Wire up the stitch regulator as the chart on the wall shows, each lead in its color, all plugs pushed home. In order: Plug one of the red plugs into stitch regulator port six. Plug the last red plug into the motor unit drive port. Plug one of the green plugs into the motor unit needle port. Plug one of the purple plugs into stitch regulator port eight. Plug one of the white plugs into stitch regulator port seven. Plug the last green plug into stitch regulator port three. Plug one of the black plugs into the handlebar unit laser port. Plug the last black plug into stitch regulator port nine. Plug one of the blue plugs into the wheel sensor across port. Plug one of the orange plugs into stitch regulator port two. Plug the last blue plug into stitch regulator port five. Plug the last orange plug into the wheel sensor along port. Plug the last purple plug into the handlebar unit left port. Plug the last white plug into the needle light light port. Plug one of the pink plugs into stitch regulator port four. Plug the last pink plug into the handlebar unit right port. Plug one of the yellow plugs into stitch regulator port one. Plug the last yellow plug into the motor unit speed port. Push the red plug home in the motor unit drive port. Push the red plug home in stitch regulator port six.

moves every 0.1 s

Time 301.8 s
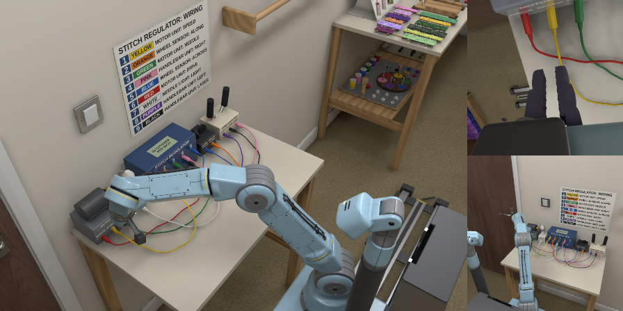C542 R418748448473594520561500580012e513697437

R523494522499500498500
R527495526
R529497530499500498500
R529496532499500498500
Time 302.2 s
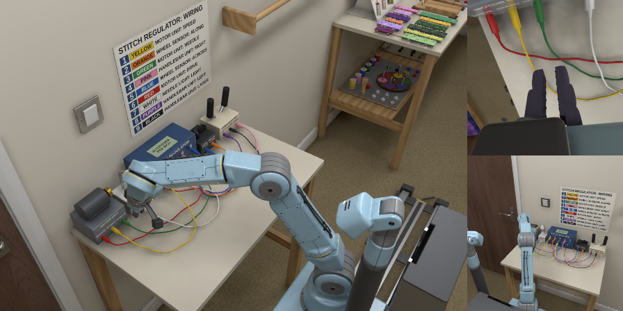C542 R429746459475595519560500580012e523691442

R526497534498500498500
R523499537498500497500
R522501540498500497500
R519503540498500497500
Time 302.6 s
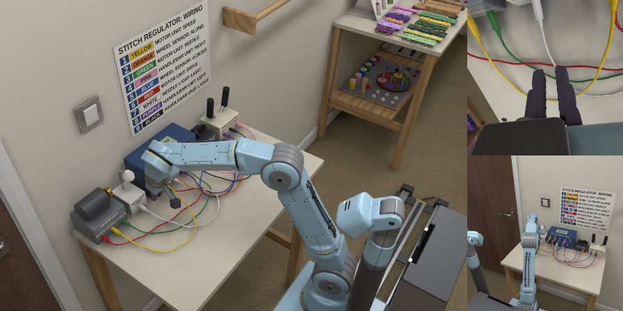C542 R440746475479596516560500580012e530688447

R516505539498500497500
R512506537
R510506535499500498500
R508507526
